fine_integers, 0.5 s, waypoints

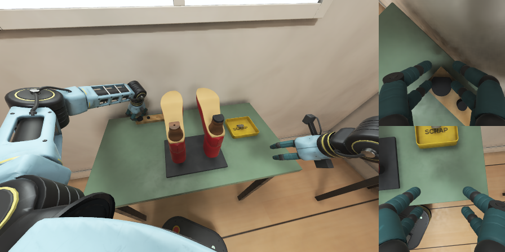R 457 -214 913, 38 18 -91, 42 -91 0, 64, tips 19 -40 131, 19 40 131, -19 41 131, -19 -40 131. L 541 508 783, 13 40 -91, 96 -29 0, 31, tips 19 24 131, 19 -23 131, -19 -24 131, -19 23 131. Base. Head 20 48. Camera 127 27 1300, 63 23 -74, 34 -94 0
45688,-21381,91287,-29084,-6405,-6453,6410,1858,-4024,13100,1857,4005,13123,-1857,4115,13088,-1857,-4047,13106,54058,50823,78322,-22804,-16920,-5095,3052,1856,2360,13147,1857,-2312,13121,-1857,-2400,13092,-1857,2342,13086,0,0,0,3458,8378

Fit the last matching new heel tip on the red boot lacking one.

45682,-21374,91268,-29075,-6405,-6446,6453,1858,-4043,13101,1857,4040,13122,-1857,4156,13092,-1857,-4015,13105,53405,50891,78206,-18750,-20589,-4179,3097,1856,2376,13151,1857,-2282,13115,-1857,-2237,13054,-1857,2221,13063,-3,-8,-4,3454,8378
